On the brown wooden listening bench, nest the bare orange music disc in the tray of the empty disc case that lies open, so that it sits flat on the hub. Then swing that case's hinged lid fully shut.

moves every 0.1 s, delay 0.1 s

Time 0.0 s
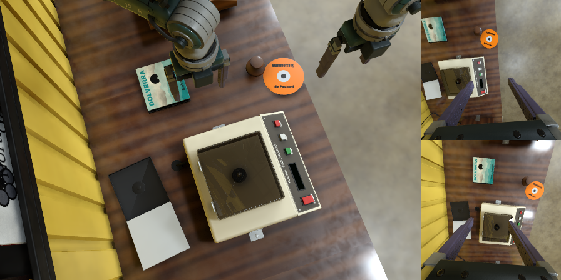C575 R496677323500600500595500532080e450611354 L564671333500600500595500531080e610631359

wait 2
R500501500 L500501500
R500504500e500504500 L500504500e500504500
R500509500e500510500 L500510500e500510500
R500516500e500516500 L500516500e500517500
R500522500e500521500 L500521500e500521500
R500527500e501525500 L500526500e500524501
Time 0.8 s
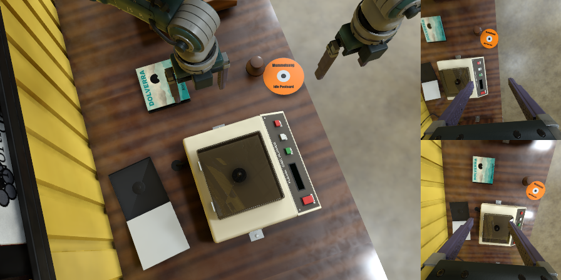C575 R496681323500600500595500532080e450617354 L564676333500600500595500531080e610636359

R500528500e501526501 L500529500e501525501
R500527500e501526501 L500528500e501525501
R500525500e500525500 L500525500e500524501
R500524500e500524500 L500523500e500524500
R500524500e500524500 L500523500e500524500
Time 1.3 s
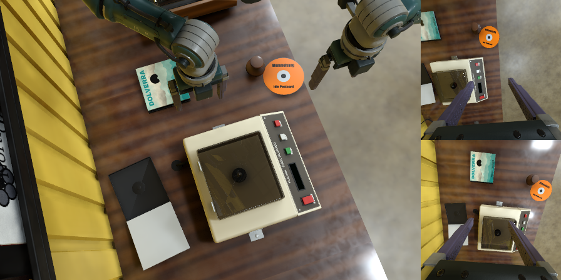C575 R495694323500600500595500532080e450629354 L564688333500600500595500532080e610648359

R500524500e500524500 L500524500e500524500
R501523500e500523500 L500523500e500524500
R501523500e500524500 L500524500e500524500
R500523500e500524500 L500523500e500524500
R500524500e500524500 L500524500e500524500
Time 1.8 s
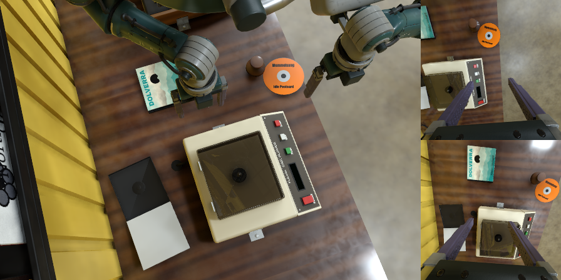C575 R496707323500600500595500532080e450640354 L564701333500600500595500531080e610659359

R500524500e500523500 L500523500e500524500
R500522500e500523500 L500523500e500523500
R500523500e500523500 L500523500e500523500
R500523500e500523500 L500523500e500523500
R500523500e500523500 L500523500e500523500
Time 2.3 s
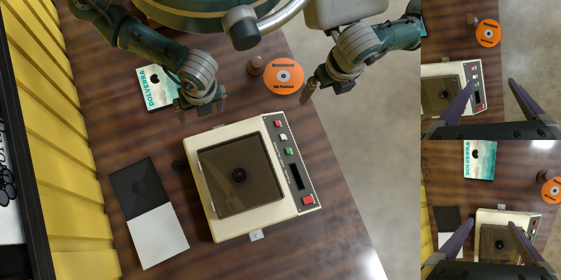C575 R496718323500600500595500532080e450652354 L564712333500600500595500531080e610671359

R500522500e500523500 L500523500e500523500
R500521500e500522500 L500521500e500523499
R500517500e499520499 L500516500e499521498
R500511500e499513499 L500510500e499514498
hold
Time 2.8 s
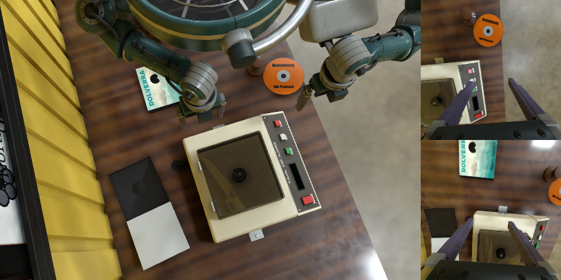C575 R496726323500600500595500532080e450661354 L564720333500600500595500531080e610681359

hold
hold
L500501500
hold
hold
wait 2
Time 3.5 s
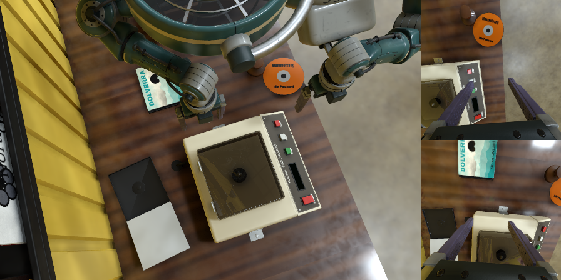C575 R496727323500600500595500532080e450661354 L564721333500600500595500531080e610681359

hold
hold
hold
hold
hold
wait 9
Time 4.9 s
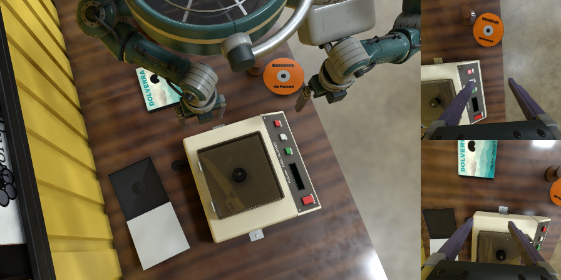C575 R496727323500600500595500532080e450661354 L564721333500600500595500531080e610681359

hold
hold
hold
hold
hold
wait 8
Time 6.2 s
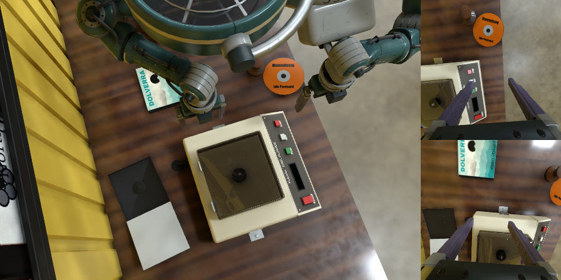C575 R496727323500600500595500532080e450661354 L564721333500600500595500531080e610681359

hold
hold
hold
hold
hold
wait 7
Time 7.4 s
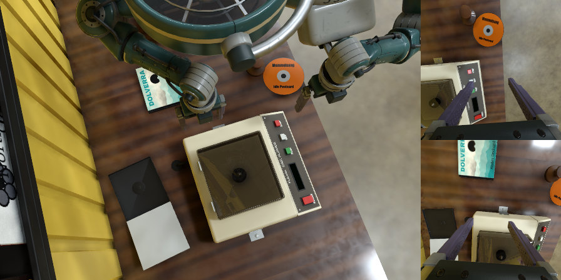C575 R496727323500600500595500532080e450661354 L564721333500600500595500531080e610681359

hold
hold
hold
hold
hold
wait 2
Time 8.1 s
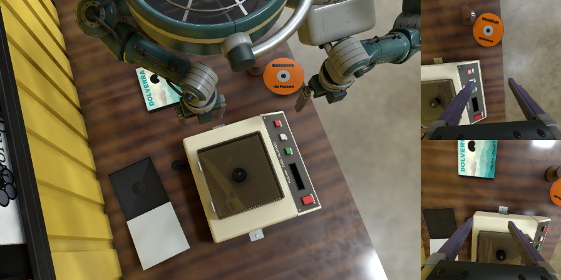C575 R496727323500600500595500532080e450661354 L564721333500600500595500531080e610681359

hold
hold
hold
hold
hold
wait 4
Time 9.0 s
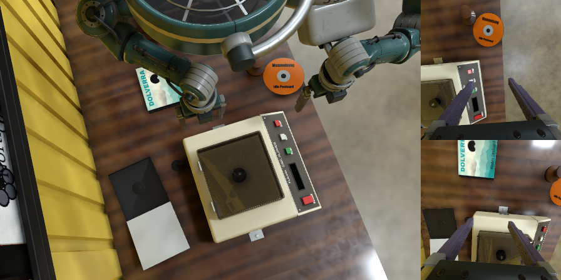C575 R496727323500600500595500532080e450661354 L564721333500600500595500531080e610681359

hold
hold
hold
hold
hold
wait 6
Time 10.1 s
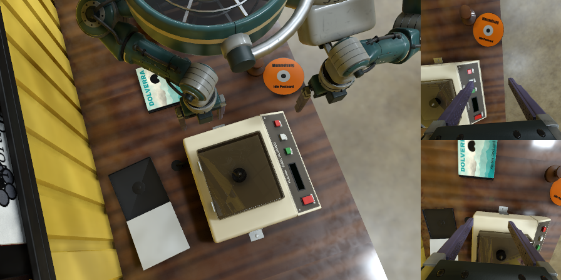C575 R496727323500600500595500532080e450661354 L564721333500600500595500531080e610681359

hold
hold
hold
hold
hold
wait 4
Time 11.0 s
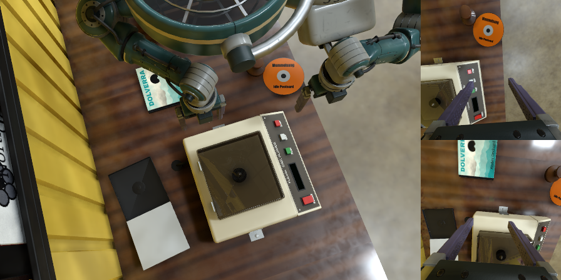C575 R496727323500600500595500532080e450661354 L564721333500600500595500531080e610681359

hold
hold
hold
hold
hold
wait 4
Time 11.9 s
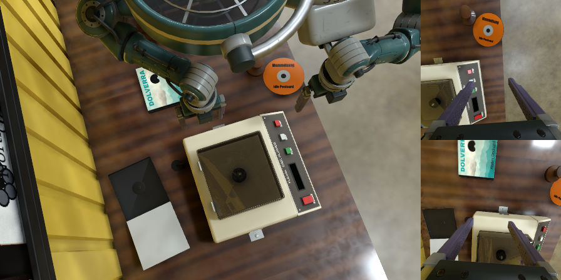C575 R496727323500600500595500532080e450661354 L564721333500600500595500531080e610681359

hold
hold
hold
hold
hold
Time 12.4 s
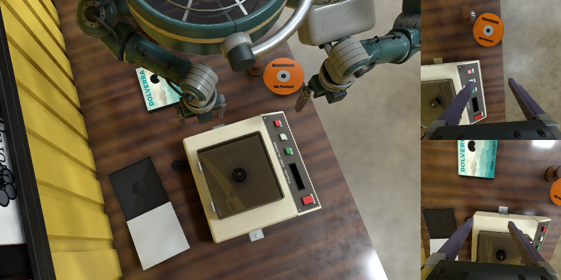C575 R496727323500600500595500532080e450661354 L564721333500600500595500531080e610681359

hold
hold
hold
hold
hold
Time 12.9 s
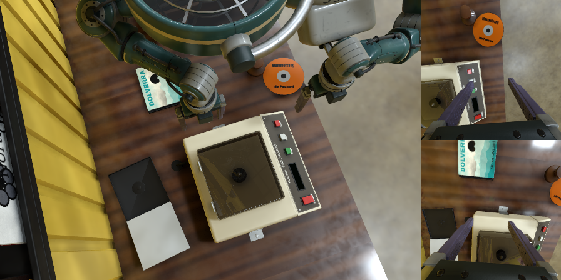C575 R496727323500600500595500532080e450661354 L564721333500600500595500531080e610681359

hold
hold
hold
hold
hold
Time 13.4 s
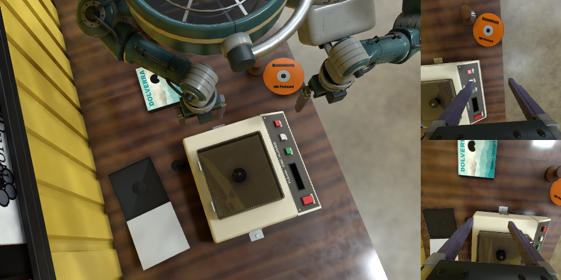C575 R496727323500600500595500532080e450661354 L564721333500600500595500531080e610681359

hold
hold
hold
hold
hold
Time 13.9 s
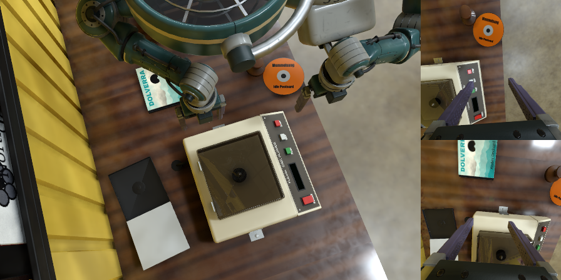C575 R496727323500600500595500532080e450661354 L564721333500600500595500531080e610681359

hold
hold
hold
hold
L493512509504494504460e504504504
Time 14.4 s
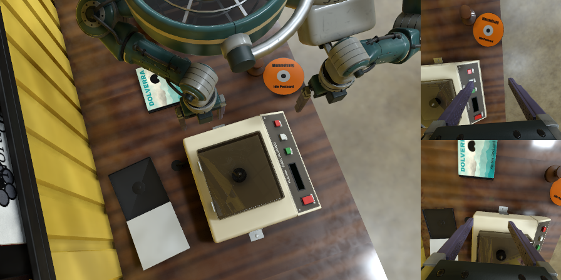C575 R496727323500600500595500532080e450661354 L564721333500600500595500531080e610681359

L486525518507489508460e509507508
L482533526510485511460e512509512
L482532527510484511500e512508513
L482529528511484510460e508512517
L482528529511483510460
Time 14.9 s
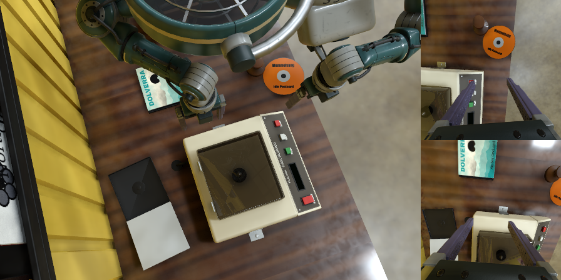C575 R496727323500600500595500532080e450661354 L558733342485598511586507550064e614685364

L482527530511483509460
L482526531511483508460
L482525532511484507460
L483523533511484507467
L484522534512483506500
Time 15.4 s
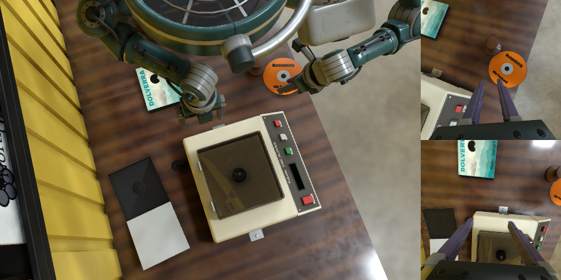C575 R496727323500600500595500532080e450662354 L549746357468592522568506573019e614693377

L485520533511484505500
L489513523508489503500
hold
hold
hold
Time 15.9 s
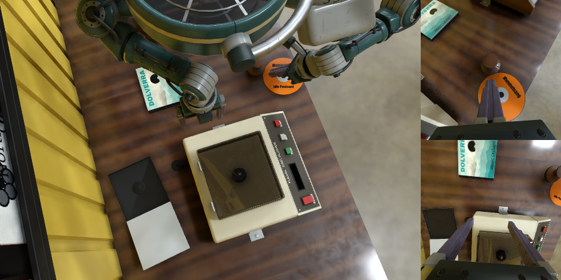C575 R496727323500600500595500532080e450662354 L544752368458587527554500584000e613696385

hold
hold
L500500500
hold
L500506500
L500514501
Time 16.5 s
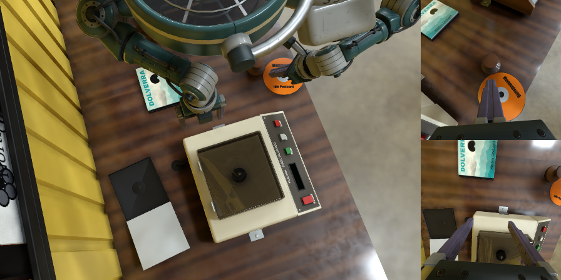C575 R496727323500600500595500532080e450662354 L544753368458587527554500584000e613696385

L500518501
L501514501
L502508500
L503505500
L506504500
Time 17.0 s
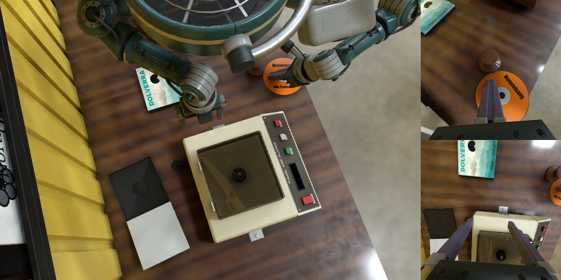C575 R496727323500600500595500532080e450662354 L544758368458586527554500584000e612697386

R500500500 L510503500
L512503500
hold
hold
hold
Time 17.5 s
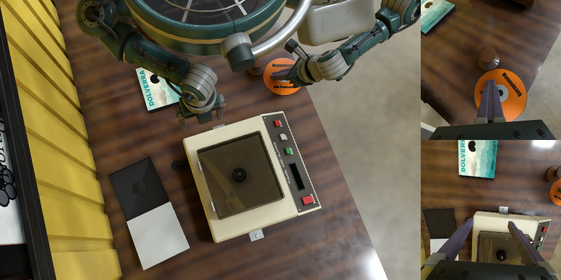C575 R495727323500600500595500532080e450661354 L546758368457586527554501584000e614697387

hold
hold
hold
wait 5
L505503500500500499500
hold
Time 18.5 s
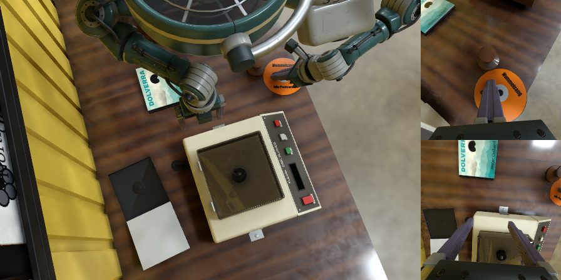C575 R495727323500600500595500532080e450661354 L546758368457586527554501584000e614697387

hold
hold
hold
hold
hold
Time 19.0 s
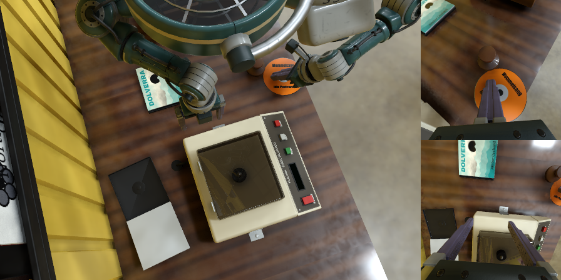C575 R495727323500600500595500532080e450661354 L546758368456586527554501584000e614697387

hold
hold
hold
hold
hold
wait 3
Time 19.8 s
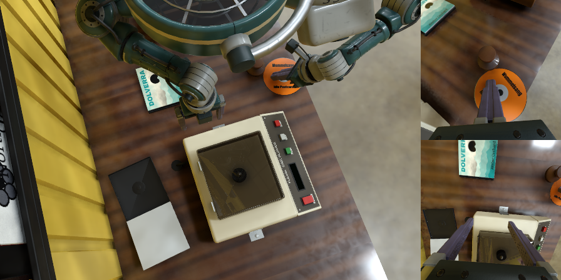C575 R495727323500600500595500532080e450661354 L546758368456586527554501584000e614697387

hold
hold
hold
hold
hold
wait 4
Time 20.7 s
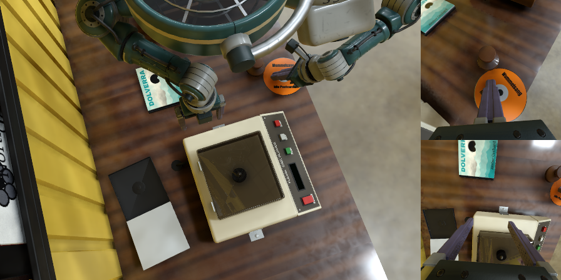C575 R495727323500600500595500532080e450661354 L546758368456586527554501584000e614697387

hold
hold
hold
hold
hold
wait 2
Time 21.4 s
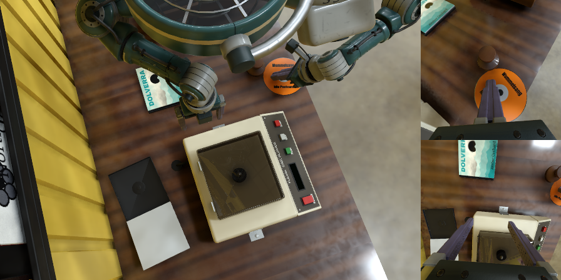C575 R495727323500600500595500532080e450661354 L546758368456586527554501584000e614697387

hold
hold
hold
hold
hold
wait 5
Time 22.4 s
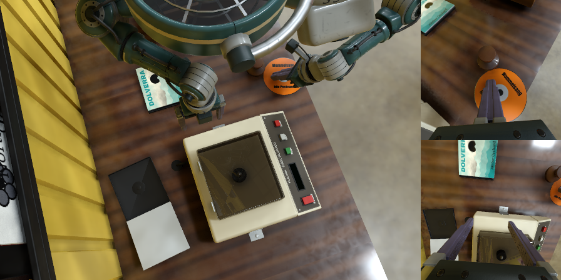C575 R495727323500600500595500532080e450661354 L546758368456586527554501584000e614697387

hold
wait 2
L507491500494501502500
L511481501489502506526
L513479502485503509500
L512485503484504511500
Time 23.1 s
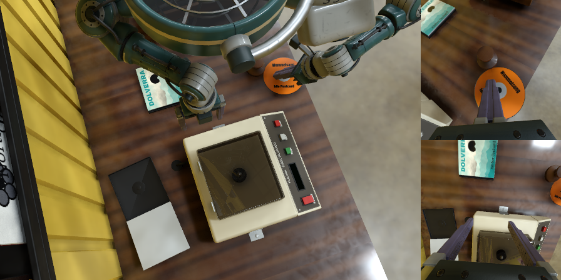C575 R496727323500600500595500532080e450661354 L550753368452586518555514582000e622695392

L513492503483504512500
L515495503483504512500
L514497503483504512500
L514497503483504512500
L514499504483504512500
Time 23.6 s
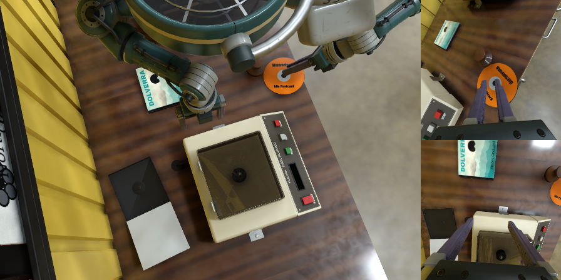C575 R496727323500600500595500532080e450661354 L555750369438578501555543572026e635688405

L514499504483504512500
L514501504483504512500
L514502503483503512500
L514504502484503511500
L513505502486503509500
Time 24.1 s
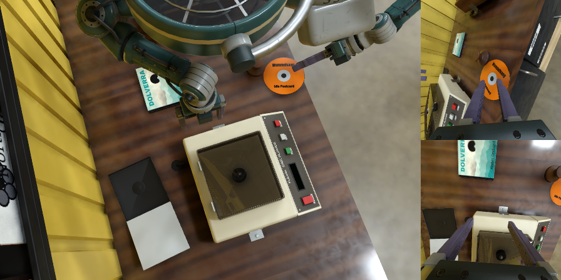C575 R496727323500600500595500532080e450661354 L562750372423562485547571553026e643680410

L511505502486503509500
L511506504485504511500
L512507504483504512500
L513508503482503512500
L513509503482503512500
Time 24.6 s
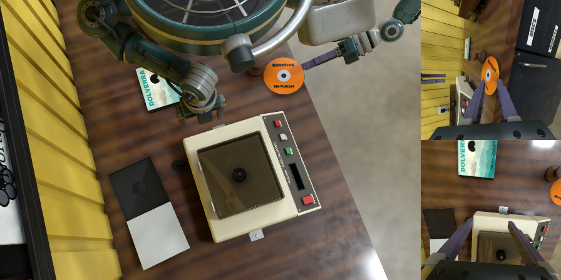C575 R496727323500600500595500532080e450661354 L569754373412542476535589528026e636685418

L512510503482503512500
L506510502484503510500
L496509499489502507500
L489508497494502503500
L486507496498501501500
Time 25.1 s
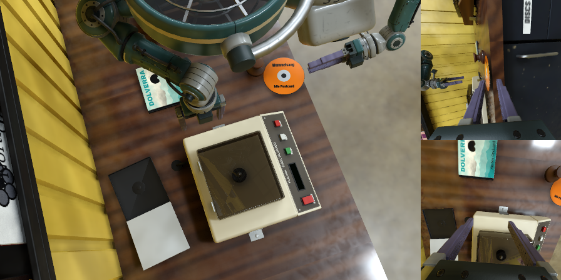C575 R496727323500600500595500532080e450661354 L571758374407523472522597507026e624694413

L488505497
hold
hold
hold
hold
